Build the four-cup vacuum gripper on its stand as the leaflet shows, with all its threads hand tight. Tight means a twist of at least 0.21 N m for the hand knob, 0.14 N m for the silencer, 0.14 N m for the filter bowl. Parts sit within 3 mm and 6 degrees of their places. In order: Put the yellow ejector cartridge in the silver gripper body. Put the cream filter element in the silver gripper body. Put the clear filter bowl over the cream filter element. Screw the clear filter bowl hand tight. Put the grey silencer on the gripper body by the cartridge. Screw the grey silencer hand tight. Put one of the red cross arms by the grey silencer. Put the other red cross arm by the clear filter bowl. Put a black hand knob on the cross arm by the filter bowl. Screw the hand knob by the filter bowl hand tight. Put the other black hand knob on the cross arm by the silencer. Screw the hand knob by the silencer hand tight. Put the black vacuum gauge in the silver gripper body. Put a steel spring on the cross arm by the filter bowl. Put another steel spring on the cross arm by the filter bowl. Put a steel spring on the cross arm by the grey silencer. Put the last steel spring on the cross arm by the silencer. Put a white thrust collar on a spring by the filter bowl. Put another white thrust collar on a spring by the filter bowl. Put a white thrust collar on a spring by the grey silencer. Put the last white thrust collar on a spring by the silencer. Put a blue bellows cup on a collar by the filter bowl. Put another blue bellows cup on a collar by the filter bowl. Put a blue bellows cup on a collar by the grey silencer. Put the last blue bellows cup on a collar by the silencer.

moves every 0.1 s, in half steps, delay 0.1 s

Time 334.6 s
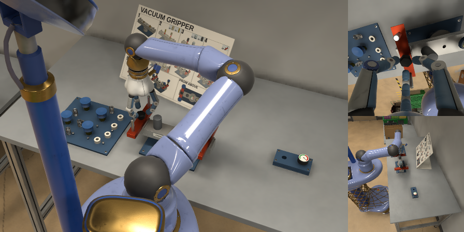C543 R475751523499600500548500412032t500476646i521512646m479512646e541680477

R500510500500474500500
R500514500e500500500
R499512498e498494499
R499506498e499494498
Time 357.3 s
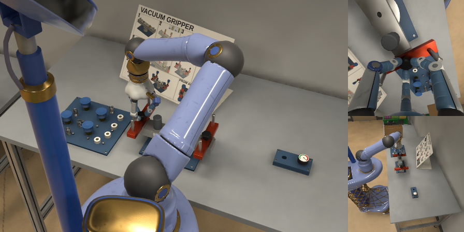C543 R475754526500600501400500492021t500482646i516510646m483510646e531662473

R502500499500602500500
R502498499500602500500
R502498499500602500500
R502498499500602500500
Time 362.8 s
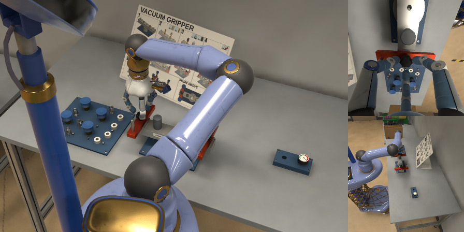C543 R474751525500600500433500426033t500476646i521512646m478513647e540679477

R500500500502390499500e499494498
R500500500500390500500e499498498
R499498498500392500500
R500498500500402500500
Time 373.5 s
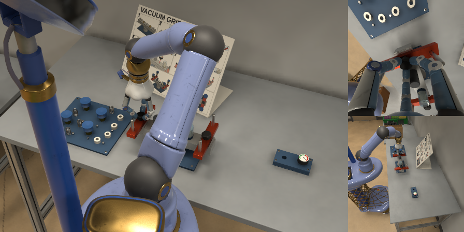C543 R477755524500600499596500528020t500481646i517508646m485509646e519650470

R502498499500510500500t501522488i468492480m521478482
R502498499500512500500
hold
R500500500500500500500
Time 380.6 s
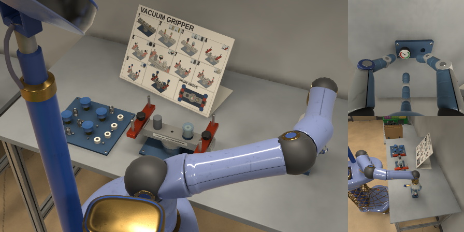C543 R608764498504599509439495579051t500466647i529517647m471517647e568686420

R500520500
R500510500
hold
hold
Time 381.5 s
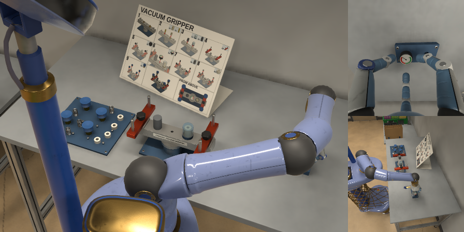C543 R609769498505599510439495579051t500467647i529517647m471517647e569687421

R500510500t500506499i492496498m507496498
R500512500t500502500i498499500m502499500e499500504
R500510500t500499501m499501501e500496506
R500510500t500498501m498501501e499498504
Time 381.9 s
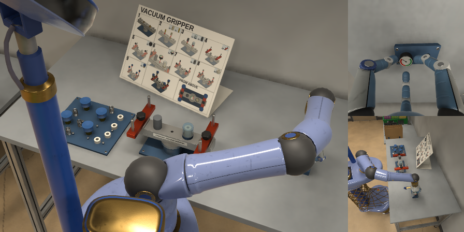C543 R609772498505599510439495579042t500470646i525514646m474515646e569688421

R500512500
R500512500
R500512500
R500510500
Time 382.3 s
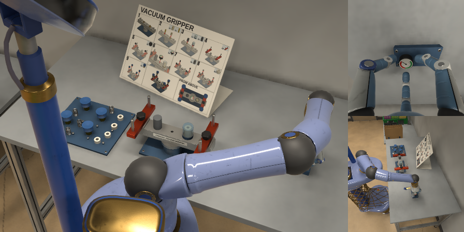C543 R609774498505599510439495579046t500469647i526515646m473516646e569688422

R501508502
R501506502
hold
hold
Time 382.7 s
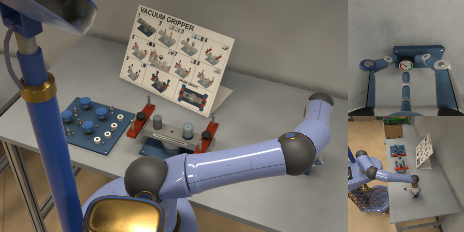C543 R609776498505599510439495579046t500469647i526515647m473516646e569690422

Rt500501500
Rt500506500i496498500m504498500
hold
Rt500506500i496498500m504498500
Rt500506500i496497500m504497500
Rt500506500i496497500m504497500
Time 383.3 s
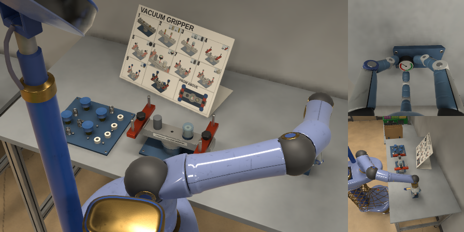C543 R609776498505599510439495579037t500474647i523513647m476514646e569690422

Rt500506500i496497500m504497500
Rt500504498i496498498m504498498
Rt500508496i490494495m510494495
Rt500513493i484491491m516491491
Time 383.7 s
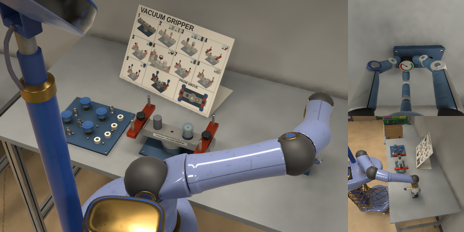C543 R609776498505599510439495579032t500478647i521512647m478513647e569689422

Ri483490492m516490492
Rt500513494i484491492m515491493
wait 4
R500496500
R498494501
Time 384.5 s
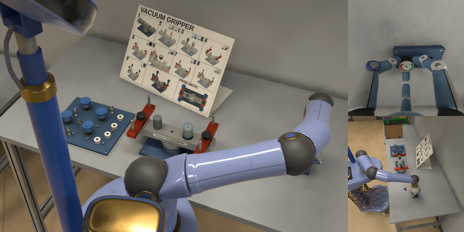C543 R609776498505599510439495579030t500479646i520512646m479512646e569690422

R498492501
R500490500
R500484500
R500480500
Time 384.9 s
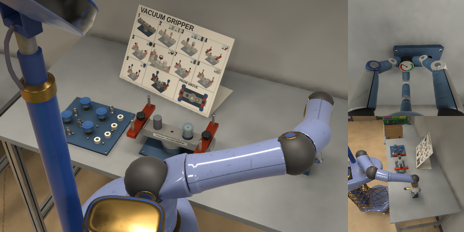C543 R609775498505599510439495579030t500479646i520512646m479512646e569689422

R500476500
R499474498
R500474500
R500472500
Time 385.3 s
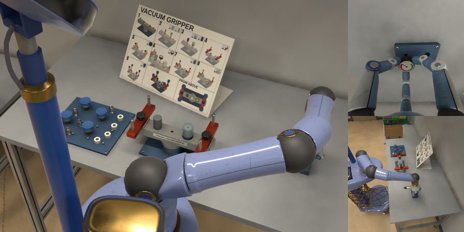C543 R609770498505599510439495579030t500479646i520512646m479512646e568686422

R499456502
R492440502
R472432504
R448434507
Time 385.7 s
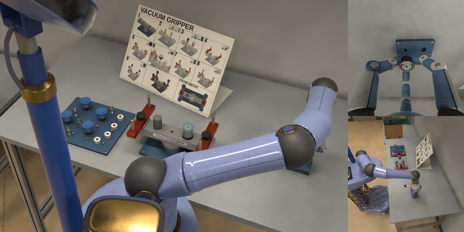C543 R608761498505599510439495579030t500479646i520512646m479512646e567682421

R430444509
R420454512
R418462512
R414468513
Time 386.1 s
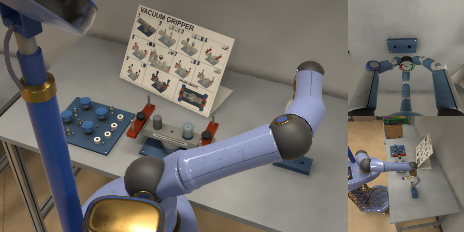C543 R595749500506599510439496579029t500479646i520512646m479512646e562671418

R412472514
R412476514
R410478515
R410480515
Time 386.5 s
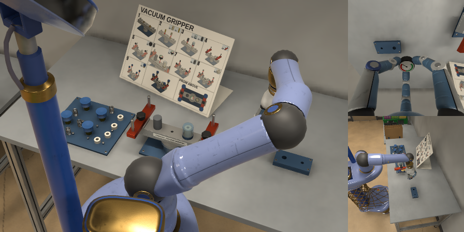C543 R577743503506599510439496579029t500479646i520512646m479512646e557663418

R408482515
R407484516
R407488516
R407490516
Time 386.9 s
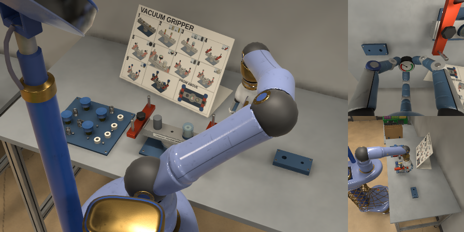C543 R557739506506599510439496579029t500479646i520512646m479512646e552655420

R408492515
R410494515
R412496514
R412498514t500512495i483491492m516492493e483486532
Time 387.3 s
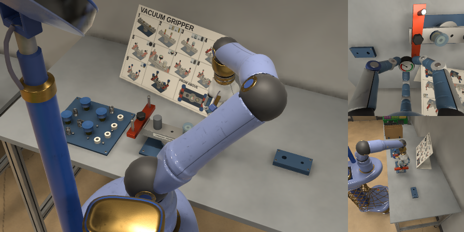C543 R538737509506599510439496579029t500479646i520512646m479512646e546650426

R410500515
R409502517
R407504518
R413508516
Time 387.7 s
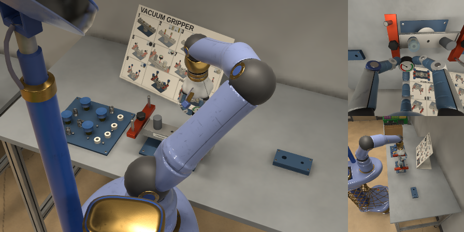C543 R519737513505599510439496579029t500479646i520512646m479512646e541646434

R425518514
R443526511
R470528505
R490522501
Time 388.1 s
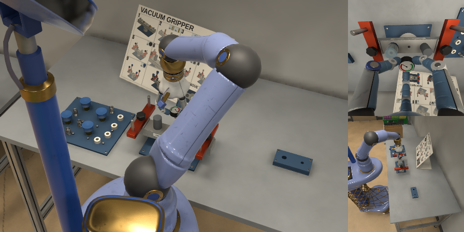C543 R503741516506599509439496580029t500479646i520512646m479512646e535644444

R500512500
R502504499501500502500
hold
hold
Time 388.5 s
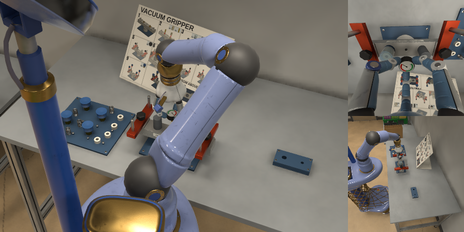C543 R502744516505599509439495579029t500479646i520512646m479512646e535645446

R500502500
R499508498
R501510496
R501510496
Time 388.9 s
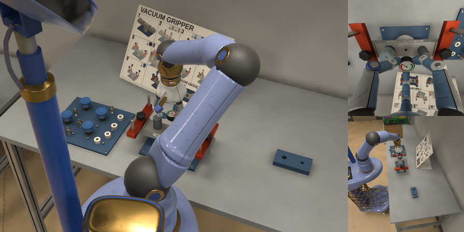C543 R502745516504599510439495579029t500479646i520512646m479512646e535646446

R499510498
R498512499
R498512499
R499510498
